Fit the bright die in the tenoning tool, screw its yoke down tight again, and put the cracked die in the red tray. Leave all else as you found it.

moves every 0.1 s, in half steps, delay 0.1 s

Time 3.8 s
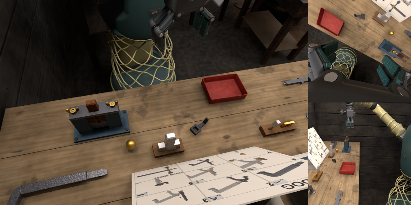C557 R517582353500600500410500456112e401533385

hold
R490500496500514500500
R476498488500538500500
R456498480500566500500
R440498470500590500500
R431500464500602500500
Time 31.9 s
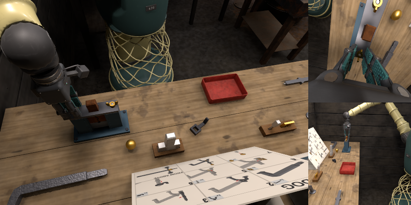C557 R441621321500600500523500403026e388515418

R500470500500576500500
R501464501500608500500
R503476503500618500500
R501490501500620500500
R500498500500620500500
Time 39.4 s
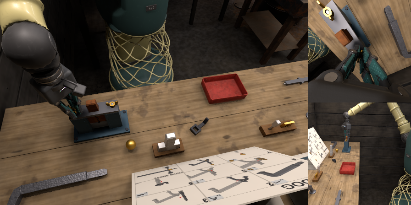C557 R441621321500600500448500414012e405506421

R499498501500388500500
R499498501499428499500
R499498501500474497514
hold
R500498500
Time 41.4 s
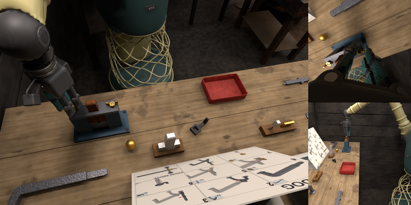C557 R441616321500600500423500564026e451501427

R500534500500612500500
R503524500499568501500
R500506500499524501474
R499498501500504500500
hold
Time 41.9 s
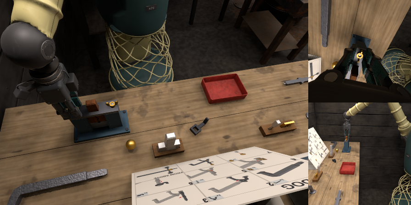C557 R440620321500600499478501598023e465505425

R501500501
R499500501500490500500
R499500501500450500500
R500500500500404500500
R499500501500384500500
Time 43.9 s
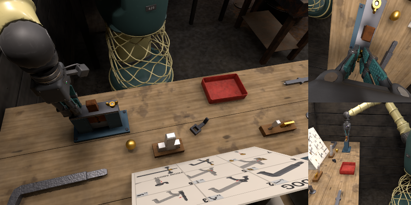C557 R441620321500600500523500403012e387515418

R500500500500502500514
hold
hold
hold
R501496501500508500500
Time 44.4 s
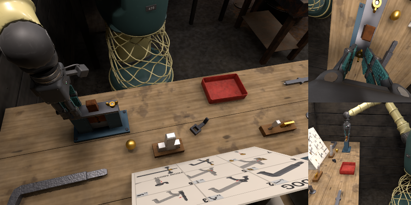C557 R441621321500600500522500402026e387515418

R500482503500550500500
R500468503500594500500
R503470503500616500500
R504482501501620501500e592458520
R499494499501620501500
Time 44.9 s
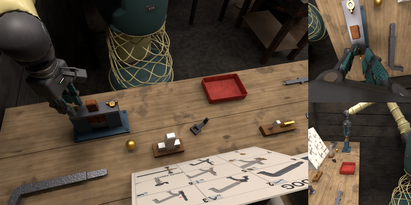C557 R441615322501600500454500411026e405505423

R499500499500618500500
R501498501500618500500
R503496503500618500500
R500500500501620501500
R500502500501620501500
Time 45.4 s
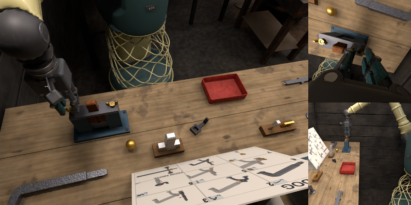C557 R441615321501600500400501503026e433499427

R501502499499620501500
R500506500499618501500
R501522501500618500500
R501534501500610500500
R500526500500570500500
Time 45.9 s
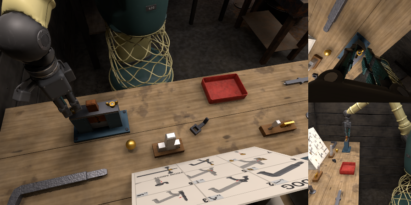C557 R441617321500600500449500586026e457502426

R500508500500524500474
hold
hold
hold
R500498500500492500500
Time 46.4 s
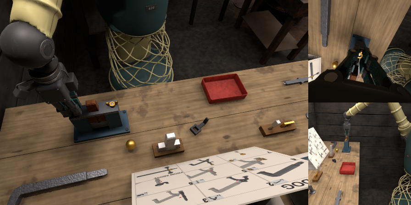C557 R441621321500600500478500598012e464505425

R500498500500450500500
R500498500500406500500
R500498500500384500500
R500498500500380500500
R500498500501380499500
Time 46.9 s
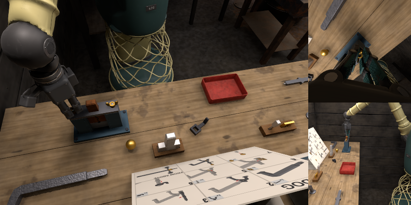C557 R441621321499600500428500569012e451502425

R500498500501382499500
R500498500500382497500
R500498500500380497500
R500498500501380499500
R500498500501380499500e384528488
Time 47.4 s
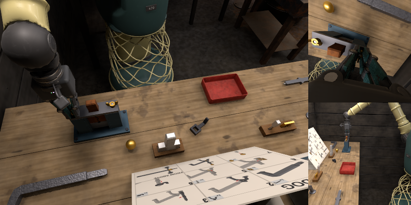C557 R441621321499600500411499454012e416503423

R500498500500382497500
R499498501500382497500
R499498501501382499500
R500498500501390499500
R500498500500430497500
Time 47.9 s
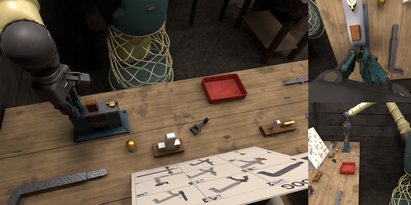C557 R441620321499600500491500400012e394511419

R500498500499474499514
hold
hold
hold
R500498500500510500500
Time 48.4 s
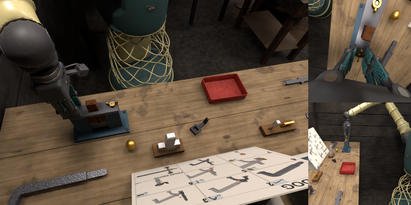C557 R441620321500600500522500403026e387515418

R501480501500550500500
R501466501500594500500e563456524
R501468501500616500500
R500484500500620500500
R500498500501620501500
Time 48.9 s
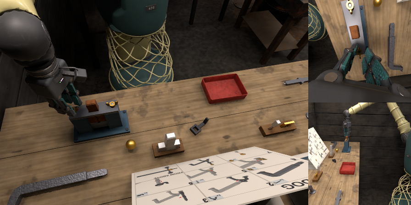C557 R441615321500600499454500411026e404505423

R501500501501620501500
R501498501500618500500
R500498503500618500500
R499500501500618500500
R501500501500620500500
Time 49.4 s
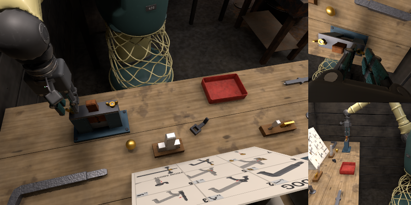C557 R440615321500600500400500492026e427500426

R501502501500620500500
R503506500501618501500
R503522500501618501500
R500534500499610501500
R499526501499570501500
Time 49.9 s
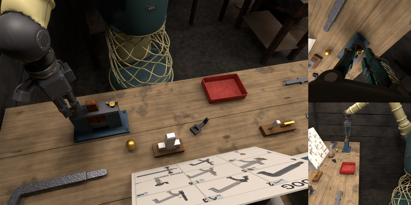C557 R441617321500600500449500586026e457503426

R500508500500524500474
hold
hold
hold
R500498500500492500500
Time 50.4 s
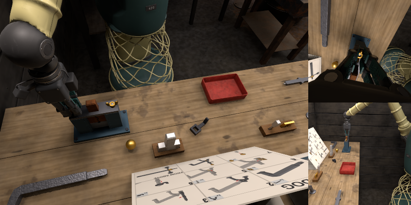C557 R441620321500600500478500598012e464505425

R500498500500450500500
R500498500500406500500
R499498501500384500500
R499498501500380500500
R499498501501380499500
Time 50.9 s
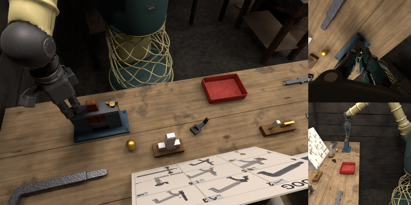C557 R441620321499600500421499561012e445501425

R499498501501380499500e375498497
R499498501500380497500
R500498500500382497500
R500498500501382499500
R500498500501380499500
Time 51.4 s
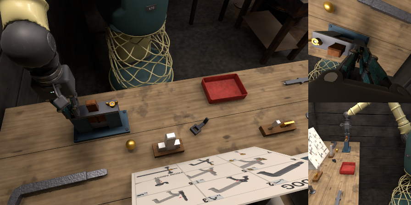C557 R441620321500600500406500465012e420502423

R500498500501380499500
R500500500501382499500
R499500499500382497500
R499498499500382497500
R499496499501384499500
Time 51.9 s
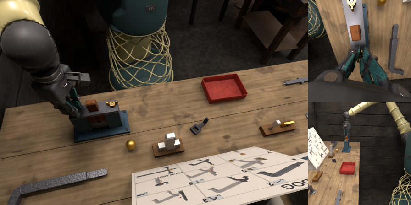C557 R441620321500600500502500400012e389514418

R500494497500394500500
R501494499499434499500
hold
R500498500500498500500
hold
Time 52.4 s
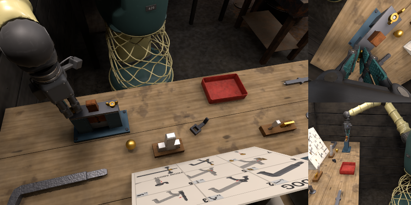C557 R441619321500600500560500420012e379520416

R500498500500504500500
R497488503500518500500e503492508
R492476509500538500500e510478521
R482476524500568500500e522460538
R474482536501592501500e535446550
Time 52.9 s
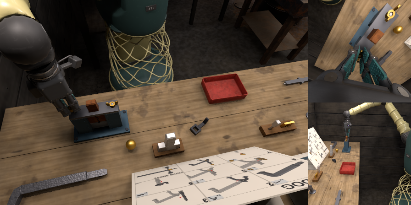C557 R440617322501600500549500413012e380518418

R465488542501606501500e546442556
R464496543501610501500e555442556
R464506543500612500500e563446550
R467514540501612501500e574450541
R472528534501610501500e584460525
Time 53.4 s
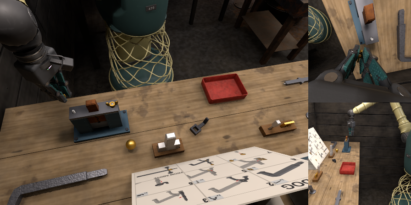C557 R430616333501600500447500415012e396501435

R476540527501610501500e594470510
R482548522501612501500e599480495
R488550516499610501500
R492552511499610501500
R494552509500610500500
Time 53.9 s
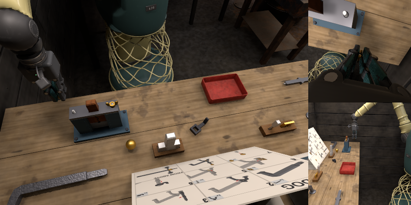C557 R425627339500600500400500493012e417496435

R494554506500610500500
R496556504500610500500
R499554504500606500500
R500550503500598500500
R501544501500572500500
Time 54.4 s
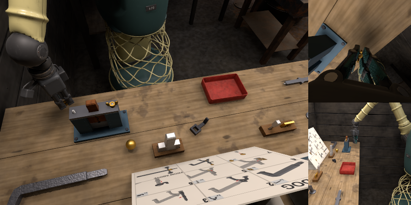C557 R423643340500600500451500587012e448503423

R500538500500544500500
R499532501500520500500
R499524501500506500500
R500512500
R501502501500500500520
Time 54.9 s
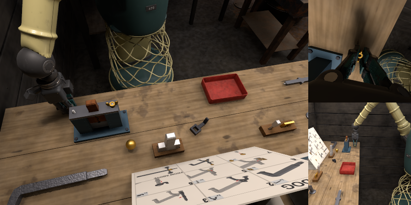C557 R423652340500600500478500598012e453507418

R501500501
hold
hold
R500498500
hold
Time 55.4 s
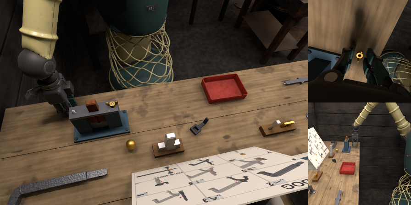C557 R423652340500600500478500598032e453507418

hold
hold
R501478499
R501452499
R504426501
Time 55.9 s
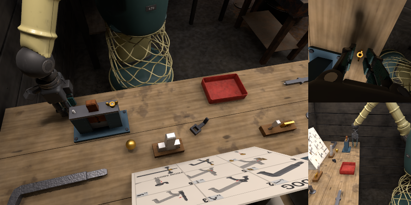C557 R423647340500600500478500598032e453505421

R507408501
R514400497
R521396493
R531398491
R542404488
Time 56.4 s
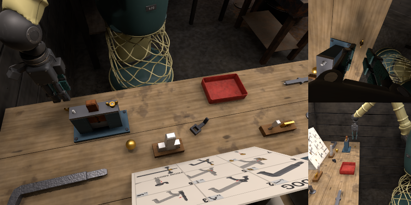C557 R427623339500600500478500598032e458499433

R559414482
R575426477
R586440474
R593452473500500500500
R597464471
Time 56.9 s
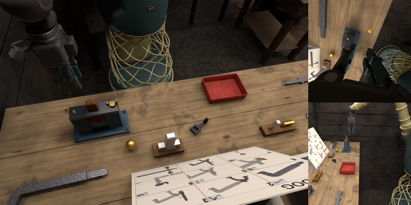C557 R445603334500600500478500598032e468498442

R598476470
R590502473
R573530479
R544566487
R517586494
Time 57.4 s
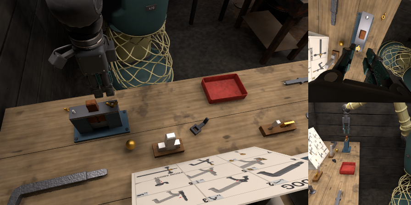C557 R468603328499600500478500598032e480503440

R501580499
R497560503
R499540501
R500526500
R500514500
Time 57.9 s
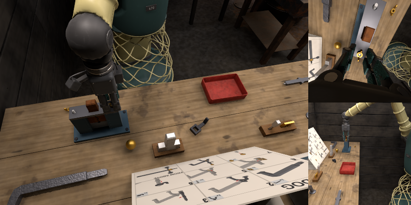C557 R469620327500600500478500598032e482507434

hold
hold
R500498500500500500468
hold
hold
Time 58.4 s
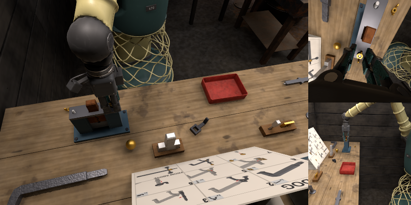C557 R469622327500600500478500598020e482507433

hold
hold
hold
R499498499499450501500
R500498500500400500500
R497498500500382497500
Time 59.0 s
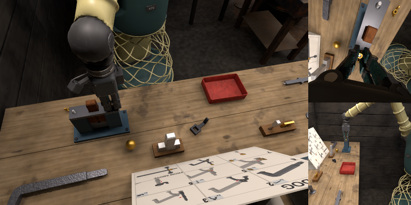C557 R469622328499600500464500593012e479506433

R499498501500380497500
R499498501500380500500
R499498501500380500500
R499498501501380499500
R499498501501380499500
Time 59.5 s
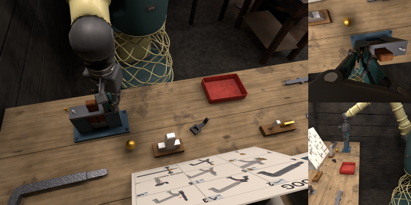C557 R469622328499600499400499509012e452500429

R499498501501380499500
R499498501501380499500
R499498501501380499500
R499498501501380499500
R499498501501380499500
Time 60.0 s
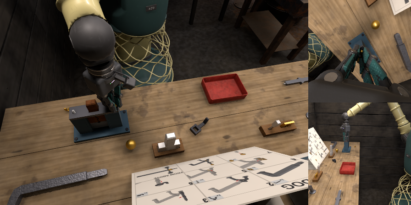C557 R469622328499600500449499414012e424503421

R499498501501390499500
R499498501501430499500
R499498501501476499514
hold
hold
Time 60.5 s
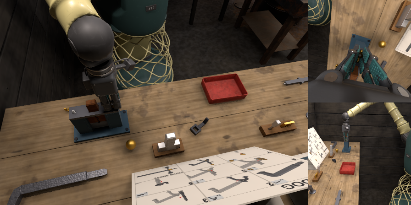C557 R469621328500600500522500403025e406510415

hold
R500496500500508500500
R501480501500550500500
R503466500500594500500
R504470501499616501500
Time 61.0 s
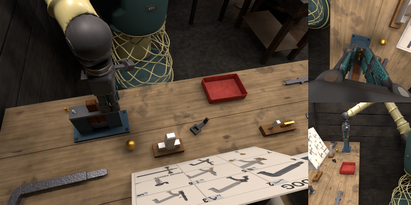C557 R469620328500600500507500400026e409508417

R503486503500620500500
R500496500500618500500
R499500499501620501500
R501500501501620501500
R501500501500618500500
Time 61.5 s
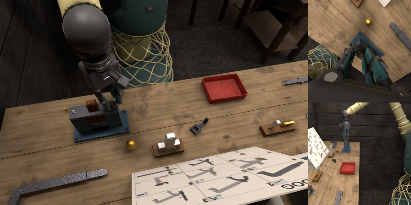C557 R469616328500600500408500460026e441499429

R499500501500618500500
R499500501500618500500
R503502500500620503500
R501508499500620503500
R500522500500618500500
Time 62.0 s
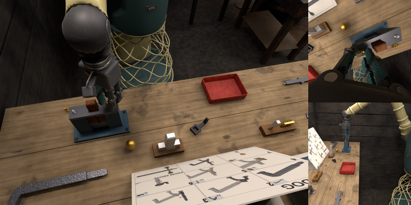C557 R469616328500600500424500565026e470502434

R499534501500610500500
R499524501500568500500
R500508500500524500474
R499498501
hold
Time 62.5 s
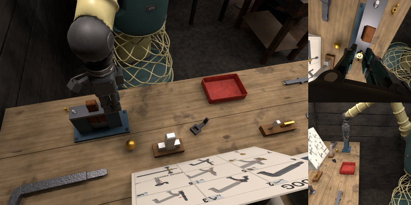C557 R469621328500600500478500598024e482507433

hold
R499500501499492501500
R499500501500450500500
R500500503500404500500
R499500501500382500500
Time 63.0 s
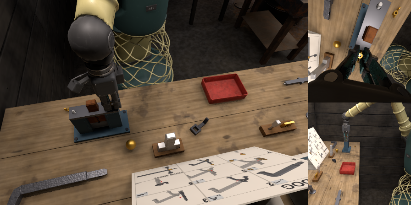C557 R469621328500600500455500589012e475504433

R499498501501380499500
R500498503501380499500
R500498503501378499500
R500498503501378499500
R499498501501378499500
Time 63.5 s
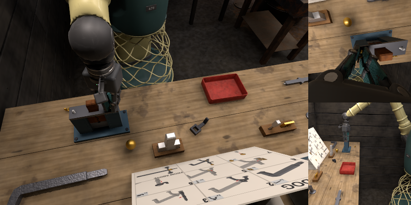C557 R469621328499600499400499499012e447500428

R499498501501378499500
R499498501501378499500
R499498501501380499500
R499498501501380499500
R499498501501378499500
